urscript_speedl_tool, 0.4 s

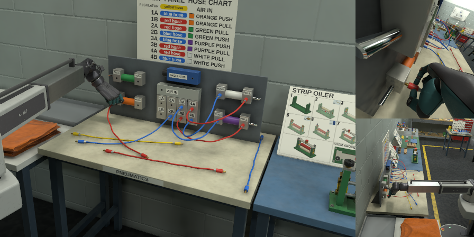R -286 638 1698, 6 94 32, 91 8 -40, 0, tips 19 36 104, 22 59 103, 7 32 70, -8 29 63, -17 31 56. Base. Camera 719, 2 38 93, 100 -4 0

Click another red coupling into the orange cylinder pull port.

speedl(in_tool([0.014, -0.004, 0.003, 0.00, 0.00, 0.00]), a=5)
rq_move(255)
set_thumb([0.006, 0.024, -0.022])
set_index([0.007, -0.020, -0.019])
set_middle([0.000, 0.000, 0.000])
set_ring([0.000, 0.000, 0.000])
set_little([0.000, 0.000, 0.002])
set_base([0.000, 0.000, 0.000])
